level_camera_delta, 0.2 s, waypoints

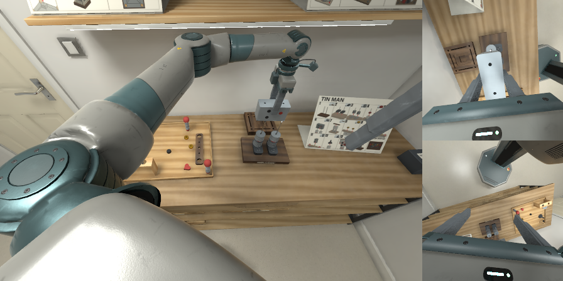R 295 223 144, -18 98 8, -92 -19 35, 128. L 275 483 580, 0 100 0, -4 0 -100, 55. Base. Head 36 51. Camera 1583, 0 78 63, 100 0 0

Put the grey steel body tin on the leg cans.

R501500501 L526504496501498500491 B500500500 E497499
